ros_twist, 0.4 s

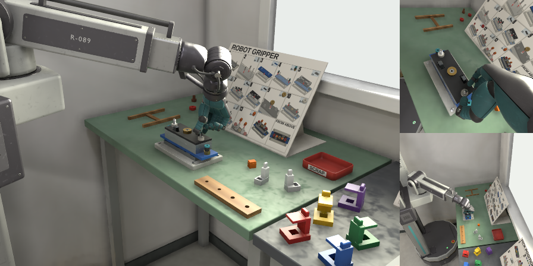R 397 -331 85, -36 16 -92, 92 21 -32, 12, tips 17 26 104, 17 72 106, 7 36 86, -9 32 78, -18 32 70. Base. Camera -479 -951 529, 75 54 -38, 58 -81 0

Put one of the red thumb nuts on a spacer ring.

twist: {linear: {x: -0.001, y: 0.001, z: 0.033}, angular: {x: 0.00, y: 0.00, z: 0.00}}
gripper: {position: 0.012}
thumb: {thumb_x: 0.000, thumb_y: 0.000, thumb_z: 0.000}
index: {index_x: 0.001, index_y: -0.007, index_z: -0.001}
middle: {middle_x: 0.000, middle_y: 0.000, middle_z: 0.000}
ring: {ring_x: 0.000, ring_y: 0.000, ring_z: 0.000}
little: {little_x: 0.000, little_y: 0.000, little_z: 0.000}
cmd_vel: {linear: {x: 0.000, y: 0.000}, angular: {z: 0.000}}
